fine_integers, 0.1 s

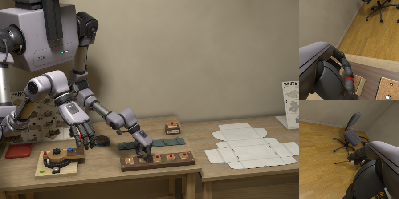R 488 -203 1243, 0 0 -100, 100 0 0, 96, tips 15 -12 123, 26 105 124, 5 106 125, -16 106 122, -40 102 103. L 345 271 884, 0 0 -100, -99 -15 0, 0, tips 15 -35 108, 22 -56 110, 5 -45 63, -12 -43 56, -28 -41 50. Base. Camera 1451 -933 1879, -61 69 -38, 76 65 -2
48796,-20320,124253,22212,22205,27,9600,1502,-1196,12309,2592,10541,12444,500,10618,12530,-1610,10617,12174,-3972,10201,10319,34516,27053,88437,23814,-20486,24,16,1483,-3495,10838,2161,-5553,11011,500,-4468,6271,-1178,-4281,5551,-2784,-4057,5043,0,0,0

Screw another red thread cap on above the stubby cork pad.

48797,-20320,124256,22212,22205,26,9600,1500,-1193,12310,2592,10539,12445,500,10616,12531,-1610,10615,12175,-3972,10200,10320,34516,27052,88237,23817,-20486,28,0,1655,-4140,10585,2062,-4762,10514,500,-4470,6262,-1167,-4286,5545,-2763,-4065,5036,-4,-6,-1
